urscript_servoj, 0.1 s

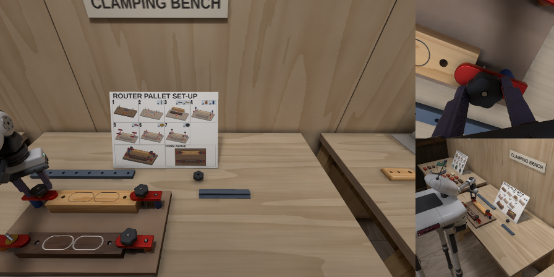R joints -83 97 89 63 84 94 165, 647 505 105, 0 0 -100, -57 82 0, 40. Torso joints 555. Base. Head 0 37. Camera 257 0 581, 80 0 -60, 0 -100 0
servoj([-1.4449, 1.6921, 1.5519, 1.0970, 1.4731, 1.6395, 2.8835])
rq_move(162)
set_torso([0.555])
set_base([0.000, 0.000, 0.0000])
set_head([-0.0004, 0.6397])

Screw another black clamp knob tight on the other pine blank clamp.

servoj([-1.4498, 1.6936, 1.5504, 1.1059, 1.4718, 1.6404, 2.8797])
rq_move(139)
set_head([-0.0016, 0.6396])
